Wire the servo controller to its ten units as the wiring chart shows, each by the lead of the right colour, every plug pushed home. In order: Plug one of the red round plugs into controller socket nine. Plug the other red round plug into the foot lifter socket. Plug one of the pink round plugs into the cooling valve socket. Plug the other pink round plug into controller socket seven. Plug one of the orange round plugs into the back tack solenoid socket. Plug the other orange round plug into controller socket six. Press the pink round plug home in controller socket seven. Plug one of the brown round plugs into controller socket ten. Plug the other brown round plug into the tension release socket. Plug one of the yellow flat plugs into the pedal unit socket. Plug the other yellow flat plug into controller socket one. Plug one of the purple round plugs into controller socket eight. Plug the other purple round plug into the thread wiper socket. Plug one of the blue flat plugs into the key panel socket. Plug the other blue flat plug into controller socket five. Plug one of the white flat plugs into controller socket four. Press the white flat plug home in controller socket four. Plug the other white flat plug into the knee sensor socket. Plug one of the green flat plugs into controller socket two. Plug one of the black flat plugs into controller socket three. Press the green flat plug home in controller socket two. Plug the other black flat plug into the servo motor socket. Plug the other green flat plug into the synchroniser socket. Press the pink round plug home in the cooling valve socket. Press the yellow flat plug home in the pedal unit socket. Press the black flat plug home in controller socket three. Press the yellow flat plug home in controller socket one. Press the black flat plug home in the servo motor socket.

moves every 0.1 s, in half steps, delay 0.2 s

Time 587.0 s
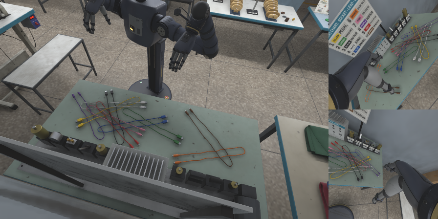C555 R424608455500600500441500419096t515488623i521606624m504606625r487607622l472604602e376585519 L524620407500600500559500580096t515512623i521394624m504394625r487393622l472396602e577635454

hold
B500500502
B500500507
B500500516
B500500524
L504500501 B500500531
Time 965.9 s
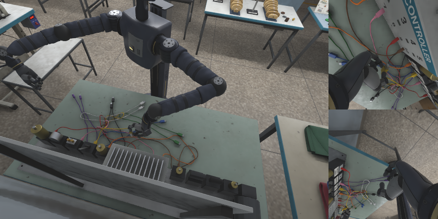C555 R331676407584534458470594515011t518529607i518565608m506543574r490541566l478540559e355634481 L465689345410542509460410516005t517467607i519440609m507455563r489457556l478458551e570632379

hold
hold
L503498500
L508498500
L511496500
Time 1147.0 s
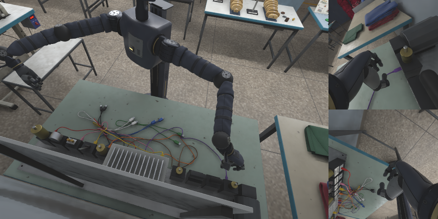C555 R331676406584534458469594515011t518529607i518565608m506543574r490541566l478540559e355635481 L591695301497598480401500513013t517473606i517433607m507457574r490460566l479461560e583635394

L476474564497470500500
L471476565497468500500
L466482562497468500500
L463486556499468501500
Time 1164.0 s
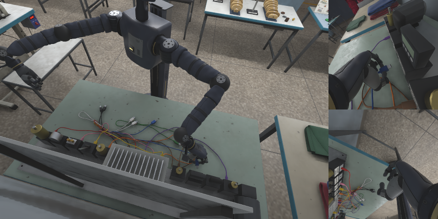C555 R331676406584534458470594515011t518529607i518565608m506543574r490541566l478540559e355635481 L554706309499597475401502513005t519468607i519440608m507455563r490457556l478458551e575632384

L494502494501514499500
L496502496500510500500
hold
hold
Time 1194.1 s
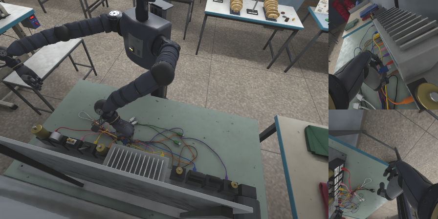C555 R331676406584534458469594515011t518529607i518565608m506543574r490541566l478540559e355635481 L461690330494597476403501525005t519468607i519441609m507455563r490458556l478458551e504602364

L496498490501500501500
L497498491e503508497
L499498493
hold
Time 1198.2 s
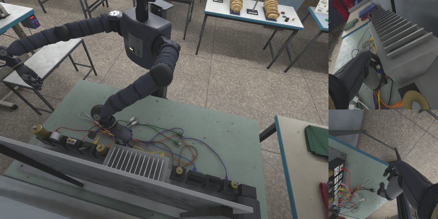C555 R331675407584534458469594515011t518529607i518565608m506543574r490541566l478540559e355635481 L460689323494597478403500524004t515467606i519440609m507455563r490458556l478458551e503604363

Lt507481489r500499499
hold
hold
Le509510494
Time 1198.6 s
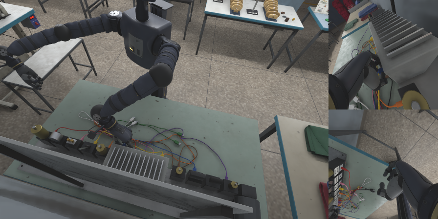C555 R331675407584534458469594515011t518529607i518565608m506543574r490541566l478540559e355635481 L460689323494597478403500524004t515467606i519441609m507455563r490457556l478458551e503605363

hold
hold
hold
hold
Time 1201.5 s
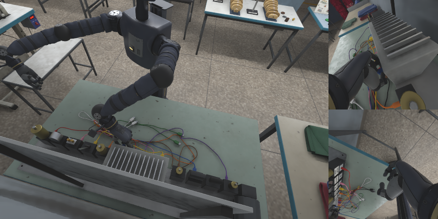C555 R331675407584534458469594515011t518529607i518565608m506543574r490541566l478540559e355635481 L460689322492595471403500524005t514467606i518440609m507455563r490457556l478458551e504605363

L504500507500500500500
L506500509
hold
hold
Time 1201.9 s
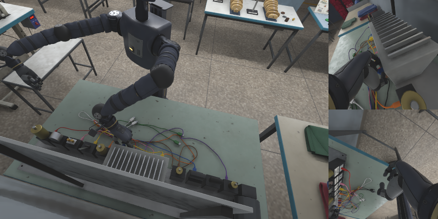C555 R331676406584534458470594515011t518529607i518565608m506543574r490541566l478540559e355635481 L460689322492595470403500524005t516467606i518440609m507455563r490457556l478458551e504604363

hold
L504500504
hold
L503500503
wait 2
Lt502490495i502511494
Lt500499500i500501500
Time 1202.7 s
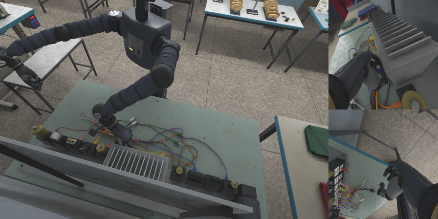C555 R331676406584534458470594515011t518529607i518565608m506543574r490541566l478540559e355635481 L460689322492595470403500525005t516467606i518441609m507455563r490457556l478458551e504605363

Lt500502500i500499500
Lt500503501i500497500
Lt500504500i500496499
Lt500506499i499493499m500501503r500501502l500501501
Lt500505499i499495499m500501506r500502506l501503503
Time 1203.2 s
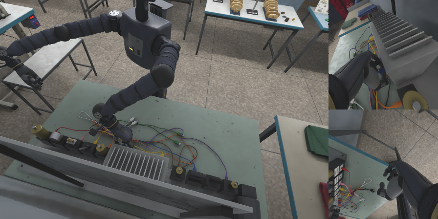C555 R331676406584534458469594515011t518529607i518565608m506543574r490541566l478540559e355635481 L460689323492595471403500524010t516471607i518438609m507455563r490457556l478458551e504605363

Lt501501499r500502506l500502505
Lt501498500i500500499m500500506r500502504
Lm500500505r500501503l500500502
L500498500m500501505r500500502l501500502
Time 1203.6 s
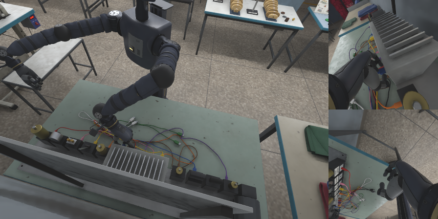C555 R331676406584534458469594515011t518529607i518565608m506543574r490541566l478540559e355635481 L460689323492595470403500524015t517474606i517433608m507456569r490460562l478461555e505605363

L500494500r500500502
L501488501r500500502l500500502
L501484504r500500502l500500502
L501480504
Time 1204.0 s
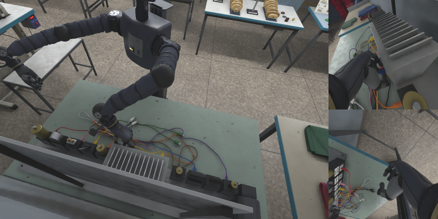C555 R331676406584534458470594515011t518529607i518565608m506543574r490541566l478540559e355635481 L460688323492595470403500524013t517473606i517433607m507457574r490460564l479461557e505604363

L501476504l500500501
L503470509
L504468516
L507472524
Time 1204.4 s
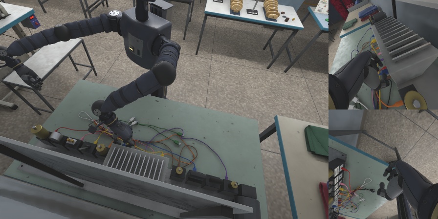C555 R331676406584534458470594515011t518529607i518565608m506543574r490541566l478540559e355635481 L460683324492595470403500524013t517473606i517433607m507457574r490460566l478461559e506601364

L508478531
L507486527e514494503
L504494513
hold
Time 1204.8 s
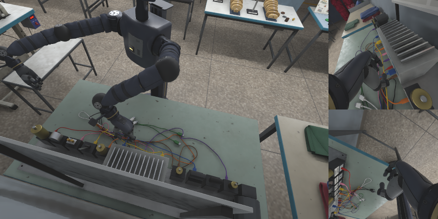C555 R331676406584534458470594515011t518529607i518565608m506543574r490541566l478540559e355635481 L462678329492595470403499524013t517473606i517433607m507457574r490460566l478461559e509597365

L500500500
hold
L501500504500498500500t499508500i499492500
L503498509500492500500t498514506i498483508
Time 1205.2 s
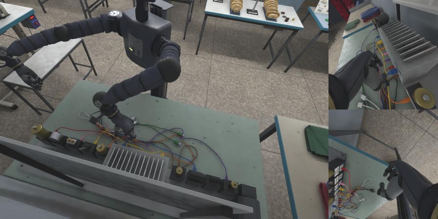C555 R331676406584534458469594515011t518529607i518565608m506543574r490541566l478540559e355635481 L462678330492595470403500524013t517473606i517433607m507457574r490460566l478461559e510598365

L503496517500486500500t498517514i498478518
L504496524501482499500t499523516i499475515
L507494533503476500500t501525510i500480506
L510494538503470500500t502519503i501488499
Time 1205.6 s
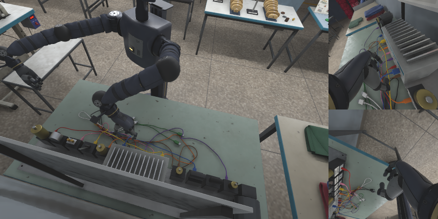C555 R331676406584534458469594515011t518529607i518565608m506543574r490541566l478540559e355635481 L463677333495595470401500515047t515493621i515406625m507457574r490460566l478461559e509597365

L511494542503468500500t500509499
L511496542503468500500t499503499
L510496541503466500500
L507498538503466500500e497506497
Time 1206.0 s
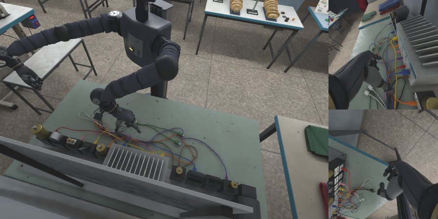C555 R331676406584534458470594515011t518529607i518565608m506543574r490541566l478540559e355635481 L465676342502596471400499493071t516512623i516394624m507457574r490460566l478461559e507596366

L507498535503466500500e499508496
L505498534503466500500e499506499
L505500534503468500500
L504500533503468500500
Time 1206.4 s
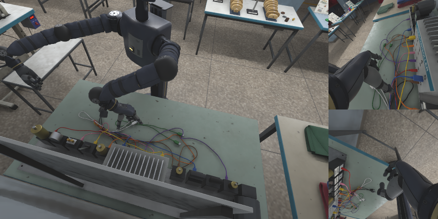C555 R331676406584534458469594515011t518529607i518565608m506543574r490541566l478540559e355635481 L467676350508596474405500468072t515512623i516394624m507457574r490460566l478461559e507597365

L501502530500466500500
L501504530500466500500
L500506528503468500500
L500506525503468500500
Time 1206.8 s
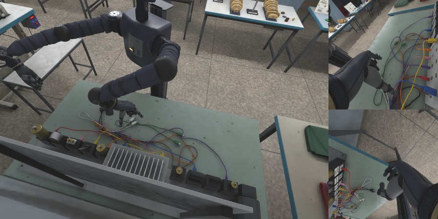C555 R331676406584534458469594515011t518529607i518565608m506543574r490541566l478540559e355635481 L467676357514596477416500446072t515512623i516394624m507457574r490460566l478461559e507598366

L498506524500466500500
L497506525500466500500e509510494
L497506525501466501500
L497506523501466501500
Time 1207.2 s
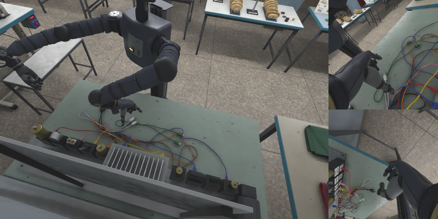C555 R331676406584534458470594515011t518529607i518565608m506543574r490541566l478540559e355635481 L467678362520596482432500427072t515512623i516394624m507457574r490460566l478461559e507599365

L497508520500468500500
L496508521500468500500
L496508521500466500500
L496508521500466500500
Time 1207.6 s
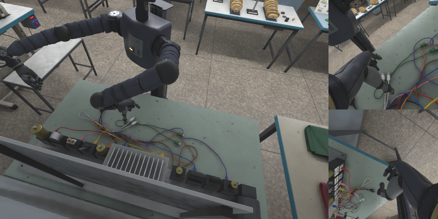C555 R331676406584534458470594515011t518529607i518565608m506543574r490541566l478540559e355635481 L466679367523596487452500412072t515512623i516394624m507457574r490460566l478461559e509600364

L494508520501468501500
L494508520501468501500
L494508520500466500500e520510494
L493510518500466500500
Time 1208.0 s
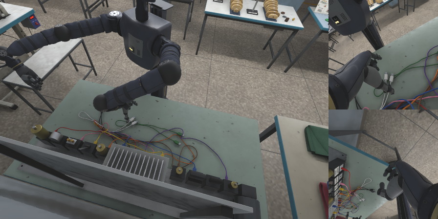C555 R331676406584534458470594515011t518529607i518565608m506543574r490541566l478540559e355635481 L465681372525597494475500403072t515512623i516394624m507457574r490460566l478461559e511601364

L491512517500466500500
L491512517500468500500
L490510515500468503500
L490512515500466503500
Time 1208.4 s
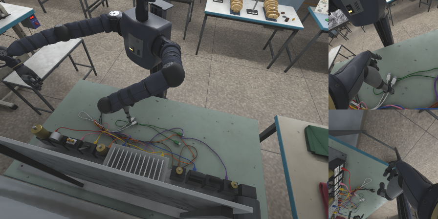C555 R331676406584534458469594515011t518529607i518565608m506543574r490541566l478540559e355635481 L464683376527596500500500400072t515512623i516394624m507457574r490460566l478461559e515602363

L490514515500466500500
L489512514500466500500
L487512513500468500500
L487514510501468501500e520512497
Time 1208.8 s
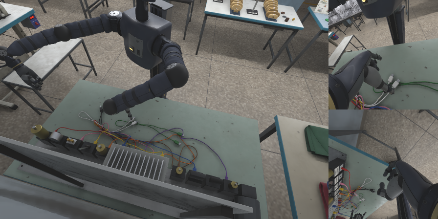C555 R331676406584534458469594515011t518529607i518565608m506543574r490541566l478540559e355635481 L461686379526596506525500403072t515512623i516394624m507457574r490460566l478461559e519603363

L486516508501466501500e520514497
L484518507499466501500e518510499
L483518508499466501500
L483520508500466500500
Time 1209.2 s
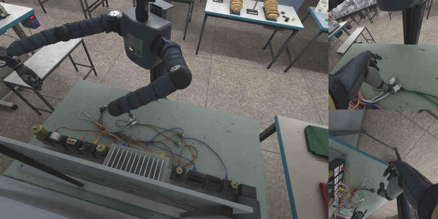C555 R331676406584534458469594515011t518529607i518565608m506543574r490541566l478540559e355635481 L458689381523597513548500412072t515512623i516394624m507457574r490460566l478461559e522605362

L483524508500468500500
L483530508500468500500
L486536506500470500500
L490542504500476503500
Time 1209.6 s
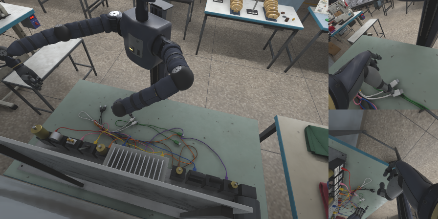C555 R331676406584534458469594515011t518529607i518565608m506543574r490541566l478540559e355635481 L454695383520596518568500426072t515512623i516394624m507457574r490460566l478461559e524606362

L496542501500484503500
L500536500500492500500
L500522500
L500510500
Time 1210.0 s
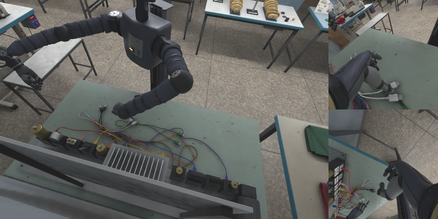C555 R331676406584534458469594515011t518529607i518565608m506543574r490541566l478540559e355635481 L453703384517596520576500436072t515512623i516394624m507457574r490460566l478461559e523610361

hold
hold
L500500500
L499504501
L497506503499498501500
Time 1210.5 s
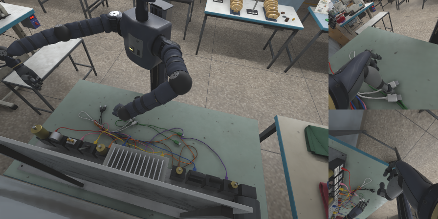C555 R331676406584534458469594515011t518529607i518565608m506543574r490541566l478540559e355635481 L452705384517596520577500436072t515512623i516394624m507457574r490460566l478461559e523611361

L497508503
L497508500
L497510500e486496500
L499510501e483492500
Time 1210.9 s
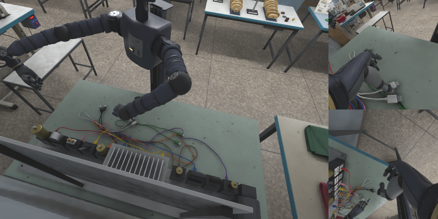C555 R331676406584534458469594515011t518529607i518565608m506543574r490541566l478540559e355635481 L452706384516597520577500436072t515512623i516394624m507457574r490460566l478461559e522611361

L499510501e486494500
L500510500e489498500
L500510500e489498500
L500508500e489496500
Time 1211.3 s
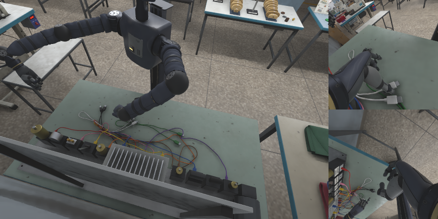C555 R331676406584534458470594515011t518529607i518565608m506543574r490541566l478540559e355635481 L452709384516597520577500436072t515512623i516394624m507457574r490460566l478461559e519610361

L501508501e487496501
L497506503e487498501
L494504506e489498500
L493502507e489498500
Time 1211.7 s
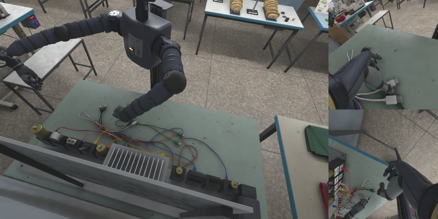C555 R331676406584534458470594515011t518529607i518565608m506543574r490541566l478540559e355635481 L451710385516597520577500436072t515513623i516394624m507457574r490460566l478461559e516609361

L493500507e489498503
L493500507e489498503
L493500507e490498501
L493500507
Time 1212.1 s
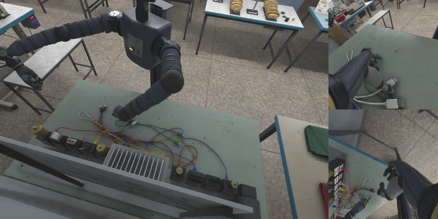C555 R331676406584534458470594515011t518529607i518565608m506543574r490541566l478540559e355635481 L450711386516597520577500436072t515513623i516394624m507457574r490460566l478461559e514609361

L493500507
L493500507
L493500507
L493498507
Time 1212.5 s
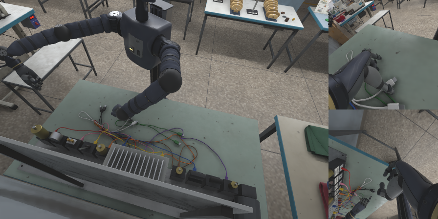C555 R331676406584534458469594515011t518529607i518565608m506543574r490541566l478540559e355635481 L448711387516597520577500436072t515513623i516394624m507457574r490460566l478461559e512609361

L494496506
L497494503
L500492500
L501490499
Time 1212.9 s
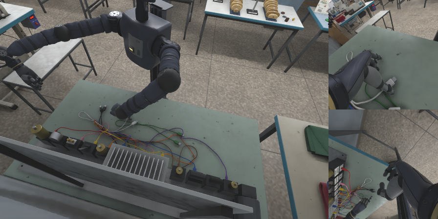C555 R331676406584534458470594515011t518529607i518565608m506543574r490541566l478540559e355635481 L447710388516597520577500436072t515513623i516394624m507457574r490460566l478461559e511608361

L501490499
L500490500
L500490500
L501490499
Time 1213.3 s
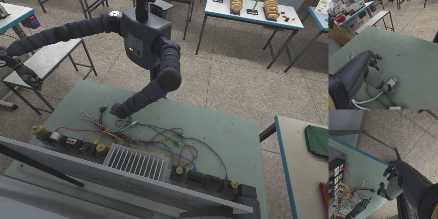C555 R331676406584534458470594515011t518529607i518565608m506543574r490541566l478540559e355635481 L447708388516597520577500436072t515512623i516394624m507457574r490460566l478461559e512607362

hold
hold
hold
L503500497500498500500t499487502i499508502
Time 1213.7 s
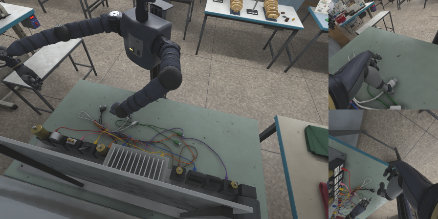C555 R331676406584534458469594515011t518529607i518565608m506543574r490541566l478540559e355635481 L447707388516597520577500436072t515512623i516394624m507457574r490460566l478461559e512606362

L506498494500494500500t500483501i500512502
L510498493500490500500t500486498i500512501
L511500492500488500500t500491492i500511494
L514502489500484500500t501489485i500511489
L516502485500480500500t501490485i501512483
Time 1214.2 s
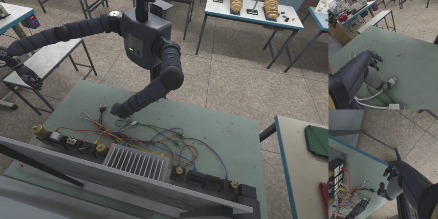C555 R331676406584534458470594515011t518529607i518565608m506543574r490541566l478540559e355635481 L449707387515597521580500440048t515495623i515408625m507457574r490460566l478461559e515605362

L517500483500480500500t501488490i501510488
L518498485500480500500t501490496i501510494
L518502485501480499500t500494499i501510499
L517504486500482500500i501505500
